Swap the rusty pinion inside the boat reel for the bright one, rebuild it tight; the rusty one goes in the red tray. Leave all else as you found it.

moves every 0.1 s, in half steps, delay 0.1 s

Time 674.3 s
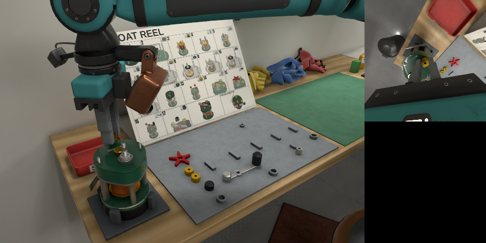C529 R465571360500600500515500599019

R505440505500504500500
R511444517500512502500
R521456533500522500500
R536474565500540500500
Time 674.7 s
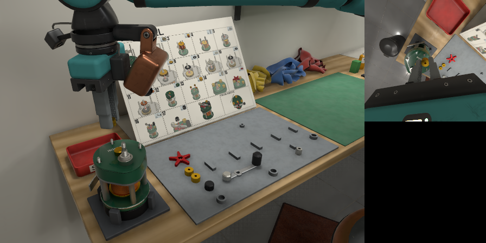C529 R466563361500600500517500599019

R550490592500558500500
R561500612500572500500
R572506621500580500500
R571522617500578500500
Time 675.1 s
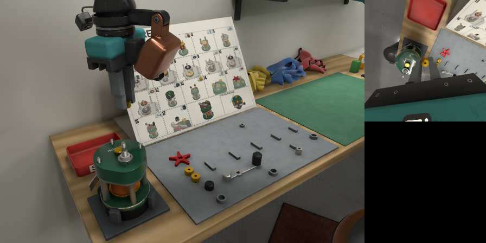C529 R473560373499600500544500590019

R565540608500572500500
R554568588502558499500
R541596566501544499500
R526622540502528501500
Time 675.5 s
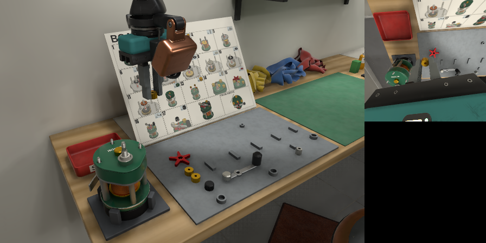C529 R483565391500600500576501564019

R517638520502516501500
R510640507
R507632500
R506608502
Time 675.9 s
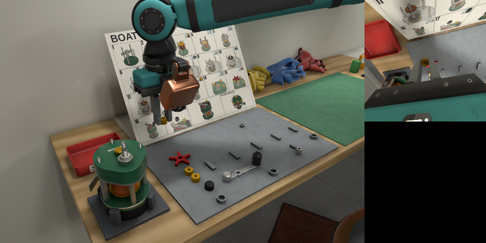C529 R486586396500600501584500554019

R505580503
R505552503
R503534502
R503520499
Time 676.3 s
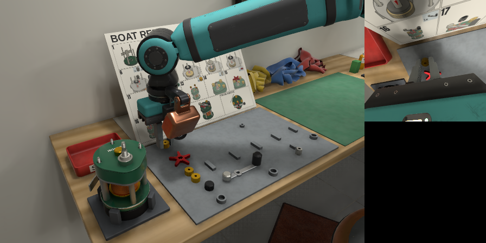C529 R487601397499600501584500554019

hold
hold
R502502501500500500515
R502502501500500500511
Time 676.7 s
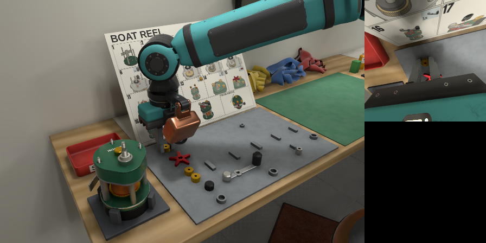C529 R487604397499600501584500554019

hold
hold
hold
hold
R502484501
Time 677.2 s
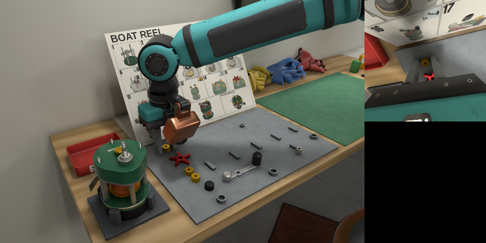C529 R487604397499600501584500554030

R502462501
R501424498
R502390497500500500505
R502366497
